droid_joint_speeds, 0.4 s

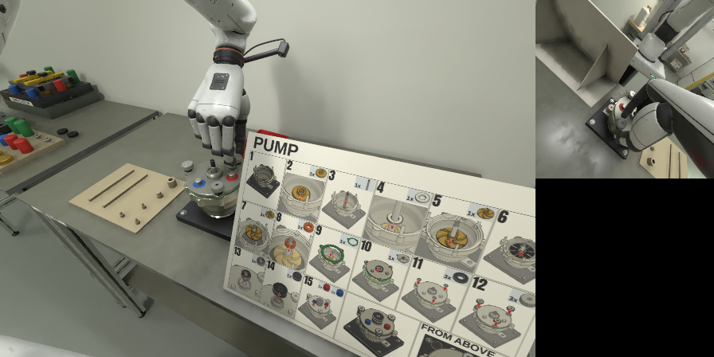R joints 2 45 69 -45 128 135, 595 -38 1001, 0 0 -100, -100 7 0, 17, tips 21 40 177, 22 94 178, 9 62 105, -14 57 93, -31 55 84. Torso joints 586. Camera 136 -216 1321, 76 17 -63, 18 -98 -5

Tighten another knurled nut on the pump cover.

[-0.22, -0.17, 0.29, -0.36, -0.35, -0.64, 0.88, 0.000, 0.000, 0.000, 0.000, 0.000, 0.000, 0.000, 0.000, 0.000, 0.000, 0.000, 0.000, 0.000, 0.000, 0.000, 0.000]
